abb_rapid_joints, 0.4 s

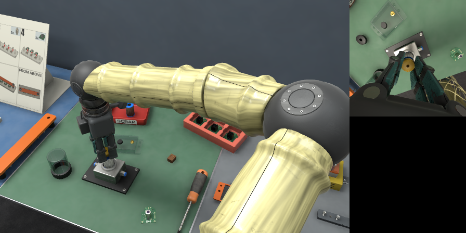R joints 115 32 61 103 -72 -71 -61, 733 -79 929, 0 1 -100, -84 -55 0, 24. Torso joints 575. Camera 156 -339 1613, 72 9 -68, 12 -99 -1
MoveAbsJ [115.2,32.3,61.0,103.2,-71.5,-71.1,-60.8], vmax, fine, tool0;
g_MoveTo 24.4;
Set_torso [575.2];

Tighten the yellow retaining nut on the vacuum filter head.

MoveAbsJ [118.7,30.5,56.2,103.3,-68.2,-68.0,-14.1], vmax, fine, tool0;
g_MoveTo 0.2;
